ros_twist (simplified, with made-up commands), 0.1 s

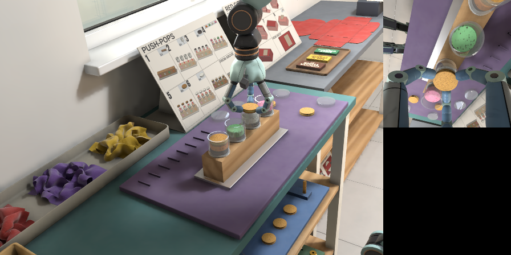R 408 108 132, 0 0 -100, 100 -10 0, 39, tips 0 -31 134, 23 12 132, -23 12 133. Base. Camera -99 985 651, 55 -68 -48, -81 -58 -10

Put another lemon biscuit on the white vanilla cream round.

twist: {linear: {x: 0.000, y: 0.000, z: 0.000}, angular: {x: 0.00, y: 0.00, z: 0.00}}
gripper: {position: 0.024}
thumb: {thumb_x: 0.000, thumb_y: -0.026, thumb_z: 0.004}
index: {index_x: 0.052, index_y: 0.021, index_z: 0.033}
middle: {middle_x: -0.051, middle_y: 0.032, middle_z: 0.028}
cmd_vel: {linear: {x: 0.000, y: 0.000}, angular: {z: 0.00}}
